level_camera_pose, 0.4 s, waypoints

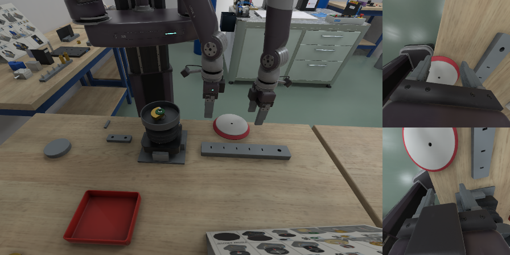R 71 394 527, 1 100 0, -8 0 -100, 63. L 259 432 539, 0 100 -1, 7 -1 -100, 70. Base. Camera 499, 1 68 73, 100 -2 0
R518598382501600500492500400063 L565608385500600499507499400070 B500500500

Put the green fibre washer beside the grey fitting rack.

R513582380500600500463500407058 L558601377500600500504500400070
